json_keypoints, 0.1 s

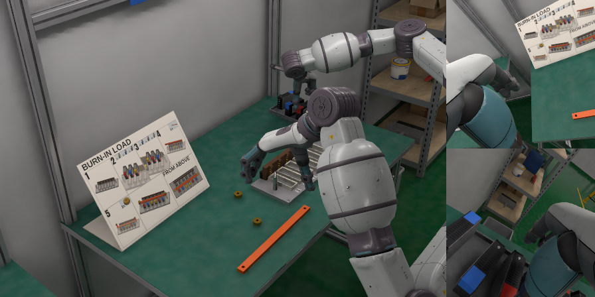R 745 -593 85, -2 -6 -100, -36 -93 6, 77, tips 22 -8 153, 22 124 154, 8 54 93. L 566 438 417, 0 0 -100, -100 0 0, 119, tips 21 14 152, 30 -130 154, 6 -130 154. Base. Camera 289 1453 1176, 32 -78 -54, -93 -36 -3
{"right": {"points": [747.9, -585.8, 205.1, 762.8, -547.8, 82.2, 727.4, -638.2, 88.5], "thumb": [21.6, -8.4, 153.0], "index": [21.7, 124.3, 154.5], "middle": [8.2, 54.2, 93.0]}, "left": {"points": [566.2, 438.0, 537.4, 496.6, 437.9, 417.5, 635.6, 437.9, 417.3], "thumb": [21.4, 13.5, 151.9], "index": [29.9, -129.6, 153.6], "middle": [5.8, -130.1, 154.5]}, "base": [0.0, 0.0, 0.000]}

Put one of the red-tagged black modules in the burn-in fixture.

{"right": {"points": [747.7, -585.3, 184.2, 762.4, -547.2, 61.3, 727.6, -637.9, 67.6], "thumb": [21.5, -9.2, 152.9], "index": [21.6, 124.2, 154.6], "middle": [8.4, 54.9, 93.8]}, "left": {"points": [566.2, 438.0, 537.9, 496.6, 437.9, 418.0, 635.6, 437.9, 417.8]}, "base": [0.1, 0.0, 0.000]}
